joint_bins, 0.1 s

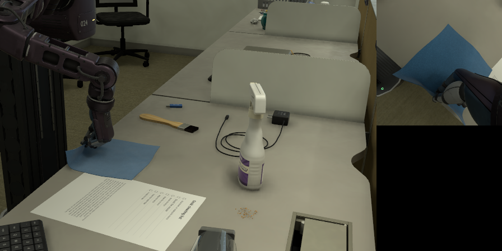R joints 57 81 -78 99 85 -79 17, 315 -402 28, -73 -1 -69, 69 2 -73, 0, tips 12 36 105, 15 43 106, 5 38 53, -9 36 47, -18 35 43. Torso joints 590. Camera 867 -1409 541, -25 89 -38, 96 29 4

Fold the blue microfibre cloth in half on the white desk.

128 128 129 125 130 128 137 0 128 128 128 128 128 128 128 128 128 128 128 128 128 128 128 128
